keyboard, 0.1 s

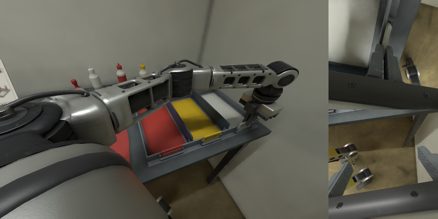R 354 183 53, -25 84 49, 89 0 45, 110. L 346 346 311, 10 99 3, 34 0 -94, 4. Base. Head 42 42. Camera 1229, 0 67 74, 100 0 0

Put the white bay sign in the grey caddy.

L> f2 w1 x4
